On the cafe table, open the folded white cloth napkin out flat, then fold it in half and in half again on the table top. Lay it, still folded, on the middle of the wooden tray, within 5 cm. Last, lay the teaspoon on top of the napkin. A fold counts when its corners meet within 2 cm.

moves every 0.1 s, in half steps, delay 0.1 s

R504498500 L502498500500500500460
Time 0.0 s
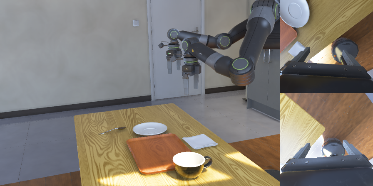C514 R545582695500600500552500585110e618541695 L555589601500600500552500586110e597557545

L503510474500488500460
L500530432500472500460
R506498500 L499542404500460500500
L498544400500458502500
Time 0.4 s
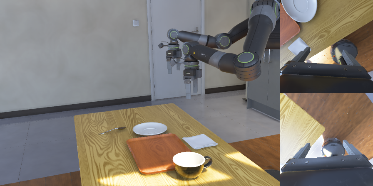C514 R545582695500600500552500585110e618540695 L554594591501600500539500592110e600551538

L498544402500458502500
L499544404500458500500
L498544402498458500500
L498542400498458502462
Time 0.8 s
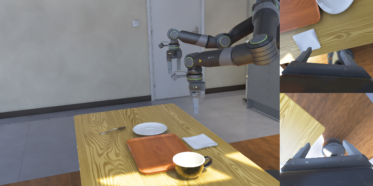C514 R546582695500600500552500585110e618541696 L553606566501600500503500600083e609531522

L498542402500458502500
L498544402500458500500
L500532428498470500500
L502512470
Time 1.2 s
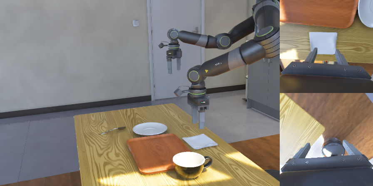C514 R546582695500600500552500585110e618541696 L553615547500600500475500597060e612527519

L502498498500498502500
hold
L504496502
L506518500498500500500
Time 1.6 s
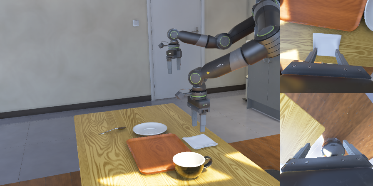C514 R546582695500600500552500585110e618541696 L553615546500600500473500596060e613527519

L508550502498498500500
L506554504
L504536502500498500500
L504522502
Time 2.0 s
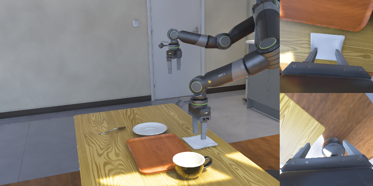C514 R545582695500600500552500585110e618541696 L553626546500600500471500596060e616539523

L504520502
L502514500
L502504500
hold
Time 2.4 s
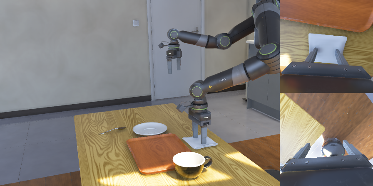C514 R546582695500600500552500585110e618541696 L553629546500600500471500596060e617543524

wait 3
L504496500
L504494500
hold
hold
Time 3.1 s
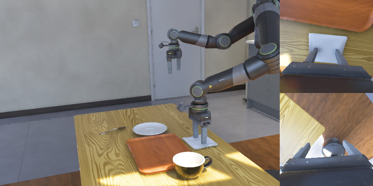C514 R546582695500600500552500585110e618541696 L554629546500600500471500596060e617542524

L502498504500502500500
L499498524500514500500
L495498548500526500500
L493498558500532500500
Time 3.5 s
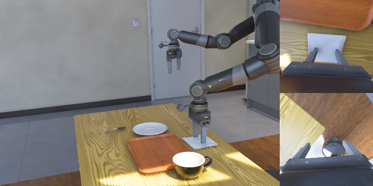C514 R546582695500600500552500585110e618541696 L553629549500600500478500598060e616545526

L495498556498532500500
L495498556500532500500
L495498556500532500500
L495498556500532500500
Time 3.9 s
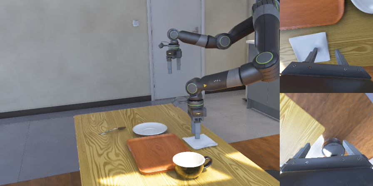C514 R546582695500600500552500585110e618541696 L551629562500600500503500600060e615554532

L493498556500532500500
L493498556500532500500
L493498556500532500500
L493498556500532500500
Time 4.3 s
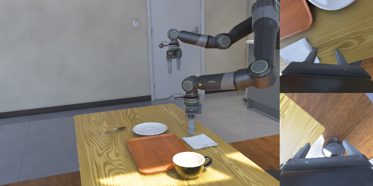C514 R546582695500600500552500585110e618541696 L549629575500600499528500596060e613562541

L491498555500532500500
L491498555500532500500
L491500557500530500500
L489500557500530500500
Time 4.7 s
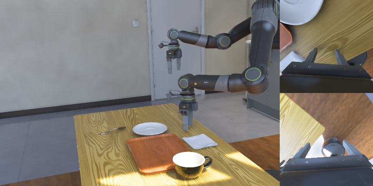C514 R546582695500600500552500585110e618541695 L547629586500600500548500587060e610568549

L487498555500532500500
L487498555500532500500
L487498555500532500500
L485498553500532500500
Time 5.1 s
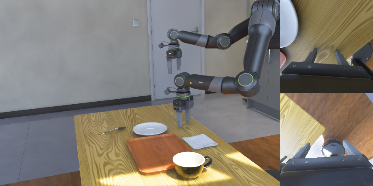C514 R545582695500600500552500585110e618541695 L543629600500600500570500571060e606575563

L485498553500532500500
L485498555500532500500
L485498555500532500500
L485498555500530500500
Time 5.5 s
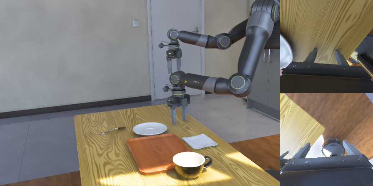C514 R545582695500600500552500585110e618541695 L539629612500600500586500551060e602578576

L485498553500530500500
L485498553500532500500
L487496549500530502500
L492496531500518502500
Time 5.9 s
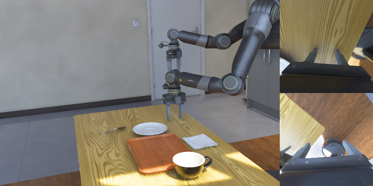C514 R545582695500600500552500585110e618541695 L536629622501600500595499531060e599579585

L499498510
hold
hold
hold
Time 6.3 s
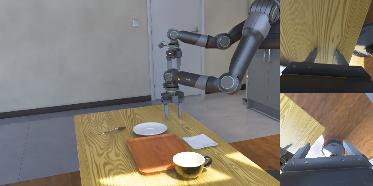C514 R545582695500600500552500585110e618541695 L535629626500600499597500524060e598579589

R504498500 L512470465500474500500
L522446427500448500500
L527456404500440500500
L528476394500440500500
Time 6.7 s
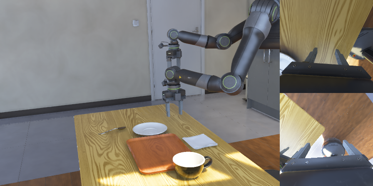C514 R545582695501600500552500585110e618541695 L537622616500600500588500547060e599576573

L528486392500440500500
L526492392500440500500
L526494394500440500500
L526496394500440500500
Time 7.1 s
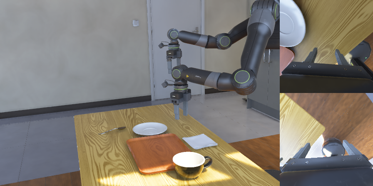C514 R545582694500600500552500585110e618541695 L543620591500600500557500582060e605565548

L526498392500440500500
L526500392500440500500
L526502394500442502500
L526506394498442502500
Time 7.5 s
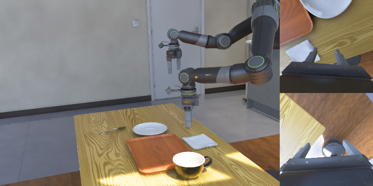C514 R545582694500600500552500585110e618540695 L548620567500600500514500599060e611548529

L526518398498440500500
L525530408500444500500
L517530447500468500500
L507526484500490500500
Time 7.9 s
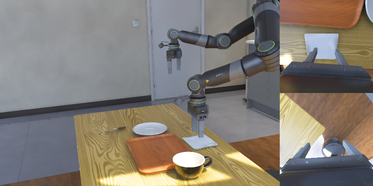C514 R546582695500600500552500585110e618540696 L554625546500600499473501596060e616540523

L502522500
L502520502
L502512502
hold
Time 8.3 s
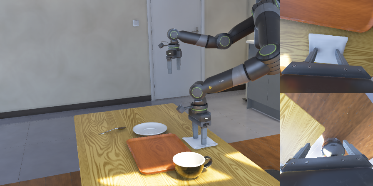C514 R546582695500600500552500585110e618540696 L554630546500600500471500596060e617544525

hold
hold
L500504528498516500500
L497500554498530500500
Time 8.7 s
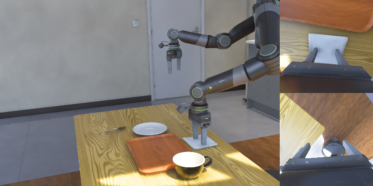C514 R546582695500600500552500585110e618540696 L553630546500600500471500596060e617544525

L496500564500534500500
L494500564500536500500
L494500564500536500500
L494500564500536500500
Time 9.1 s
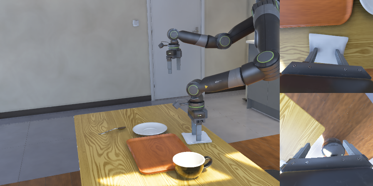C514 R545582695500600500552500585110e618540696 L551630560500600500498500600060e615553532

L494500564500536500500
L494500564500536500500
L494502562500536500500
L492502563500536500500
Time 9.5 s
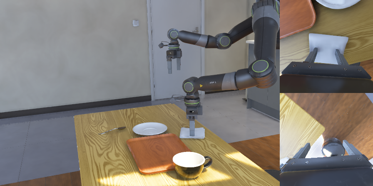C514 R546582695500600500552500585110e618540696 L550630572500600500522500598060e614560538

L492502565500536500500
L490502565498536500500
L488502563498536500500
L488502563500536500500
